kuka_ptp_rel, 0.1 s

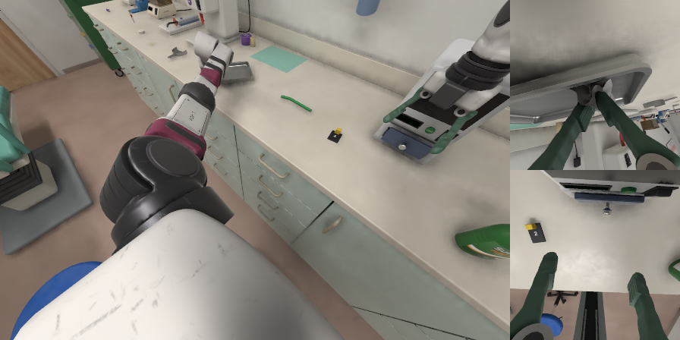R joints 96 4 24 -160 115 -146, 556 0 146, 0 0 -100, -21 -98 0, 100. L joints 46 56 34 22 -57 -151, 511 723 28, 40 56 -72, -82 58 -1, 3. Torso joints 699. Camera 99 50 424, 38 39 -84, 71 -70 0

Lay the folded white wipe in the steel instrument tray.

R: PTP_REL {A1 0.18, A2 -0.01, A3 -0.44, A4 -0.01, A5 -0.24, A6 -0.07}
L: PTP_REL {A1 0.64, A2 -0.18, A3 -1.17, A4 -0.22, A5 0.58, A6 -0.38}
L: GRIP(6.1)
